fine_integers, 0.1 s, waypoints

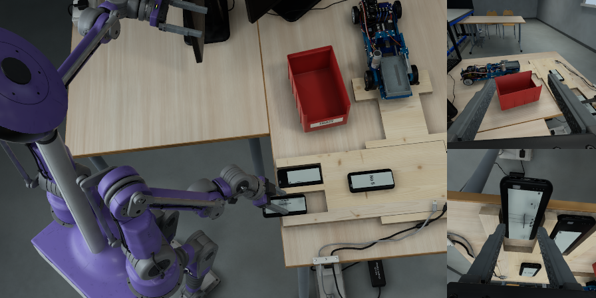R 315 -332 42, 36 -37 -86, 71 70 0, 49. L 494 93 408, 50 -82 -26, -83 -54 11, 80. Camera -141 -775 1719, 25 38 -89, 65 -75 -13
31478,-33201,4175,10139,24213,-2832,4868,49375,9334,40779,18712,-9176,13396,8000

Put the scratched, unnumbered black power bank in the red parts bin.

30402,-32089,4175,9971,24314,-2668,7968,49385,9338,40766,18716,-9175,13396,8000
